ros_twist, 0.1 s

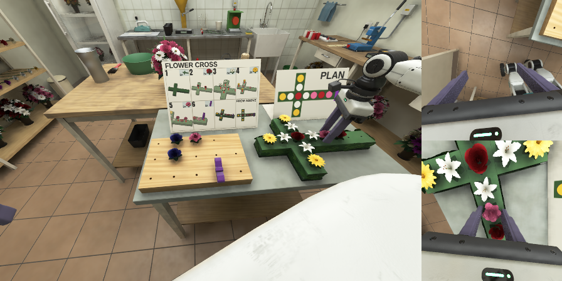R 302 -624 34, 0 0 -100, 73 -69 0, 48. L 352 309 175, 0 0 -100, 0 -100 0, 128. Base. Head -26 46. Camera 141 -34 424, 62 -30 -72, -44 -90 0

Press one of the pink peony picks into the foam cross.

right_twist: {linear: {x: 0.000, y: 0.000, z: 0.000}, angular: {x: 0.00, y: 0.00, z: 0.00}}
right_gripper: {position: 0.062}
left_twist: {linear: {x: 0.000, y: 0.000, z: 0.000}, angular: {x: 0.00, y: 0.00, z: 0.00}}
left_gripper: {position: 0.128}
cmd_vel: {linear: {x: 0.000, y: 0.000}, angular: {z: 0.00}}
head: {pan: 0.00, tilt: 0.00}
